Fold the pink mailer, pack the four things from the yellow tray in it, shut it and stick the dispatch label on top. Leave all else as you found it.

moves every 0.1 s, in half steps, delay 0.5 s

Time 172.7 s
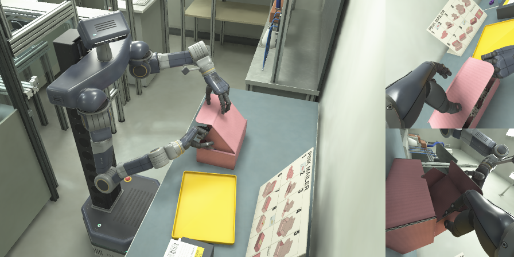C541 R523751518596529505514438577001t512531623i523542622m506552622r490543556l478542551e412797504 L528727542504600495432506573075t515498624i523409625m506408625r490460566l479461560e515717632

hold
hold
R498498502500500500500
hold
hold
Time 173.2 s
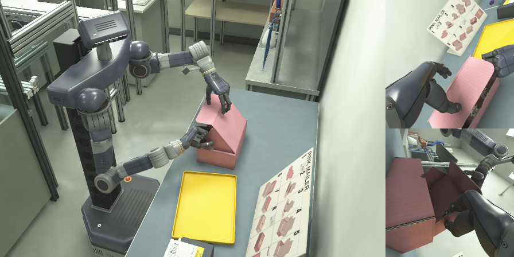C541 R523751517596528504515438577001t512531623i522542622m506553622r490543556l478542551e412797504 L529727543504600495432506573075t515498624i523409625m506408625r490460566l479461560e515717632

hold
R497502505t509509497i496493496m500499499
R497506507500496502500t502502500i499498499m500499500 Lt501500500
R498508509500494502500t500499500i500501500m500501500
Rt501498500i500502501m500503500
Rt502497500i501503501m500504500
R498502502t502495500i501506501m500506501r500500501l500500501
Rt503488501i501526500m500514502r500498505l501498503
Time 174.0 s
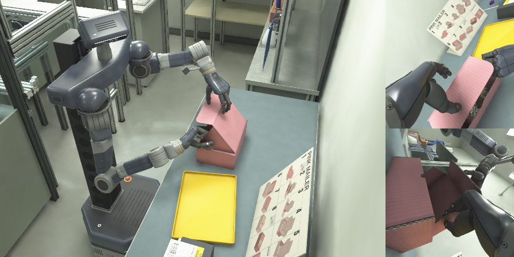C541 R523750517596528504515438577001t512531623i523541622m506553622r490543556l478542551e412797505 L529727543504600495432506573075t515498624i523409625m506408625r490460566l479461560e515717632

Rt504488501i500532499m500513502l501498505
Rt503492501i501523499m500510502r500498509l500499503 Lt499500500
R500500500500500502500t502499500i499508500r500499508l500500502
Rt500504501r500500509l500500502
R500500502500500500500t500507500i499498501r500501506
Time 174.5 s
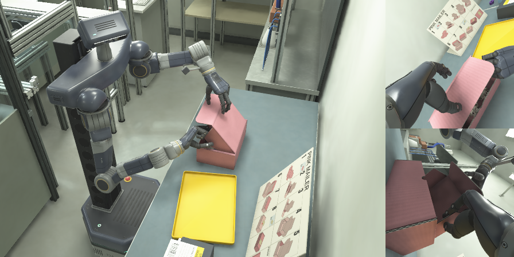C541 R522751518596529506514438577011t512525623i523545624m506558623r490543556l478542551e412797505 L528727543504600495432506573074t515498624i523409625m506408625r490460566l479461560e515717632

Rl500500502
Rr500500502l500500502 Lt501501500
R487500505t500501500r500500502
R448504515
R414504519r500500497l501499501 L495504503497500497500
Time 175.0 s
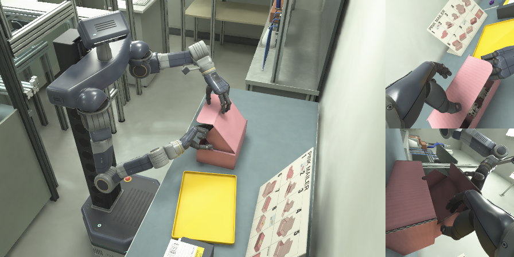C541 R522751518595529506514438577038t515518624i524572625m506570625r490540568l478540557e412797505 L528727543504600495432506573074t514498624i523409625m506408625r490460566l479461560e515717632

R408500499502504502500r500500495 L487518507489504488500
R420496470507506503500 L480534511480506482500
R449494435511508502500 L478540511475508479500
R472494410513510503500 L481540508477510478500i501500500
R480496398513512503500 L486540503479512478500
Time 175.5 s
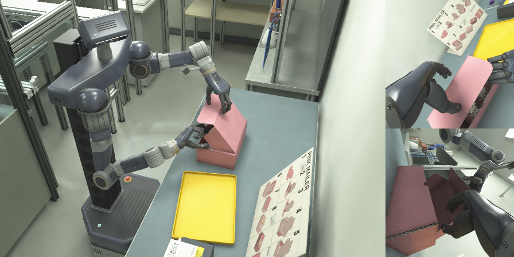C541 R515752521595529506514438577034t515522624i523571625m506570625r490540571l478540559e409798511 L529727543504600495432506573075t515498624i523409625m506408625r490460566l479461560e515717632

R482496398513510501500 L488536501481516479500e471570547
R482496399511510502500 L492534500483518479500
R484498399509510502500 L496532499483520479500t500498500
R484498399511510502500 L500530498484524481500t499497500
R484498399511510502500e499494437 L503528497486524483500t499496500
